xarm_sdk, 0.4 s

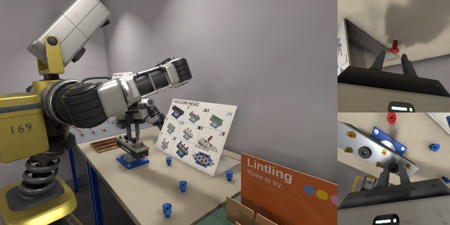R 338 25 127, 0 0 -100, 57 -82 0, 25. L 648 133 57, 25 -43 -87, 87 50 0, 44. Base. Camera -137 -681 405, 70 69 -20, 70 -71 -5
right.set_servo_cartesian([338.0, 24.6, 127.4, 180.0, 0.2, 34.4])
right.set_gripper_position(196)
left.set_servo_cartesian([648.2, 132.9, 56.5, -180.0, 30.1, 120.0])
left.set_gripper_position(339)
base.move(0.0, 0.0, 0.0)

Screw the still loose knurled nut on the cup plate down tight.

right.set_servo_cartesian([339.0, 24.8, 127.4, 180.0, 0.2, -20.3])
right.set_gripper_position(0)
left.set_servo_cartesian([648.3, 132.9, 56.6, -180.0, 30.1, 120.0])
base.move(-0.1, 0.0, 0.0)
